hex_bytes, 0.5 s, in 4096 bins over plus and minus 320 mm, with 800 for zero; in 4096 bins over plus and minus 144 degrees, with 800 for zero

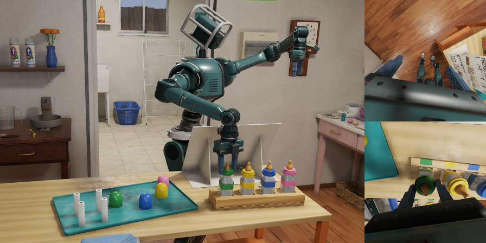R 193 543 1393, 1 100 0, 86 -1 51, 51. L 604 231 1996, 0 100 0, -48 0 -88, 110. Base. Camera 689, 1 25 97, 100 -3 0

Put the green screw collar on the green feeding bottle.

7FF80478A800800800A08800800800800800800000800800800
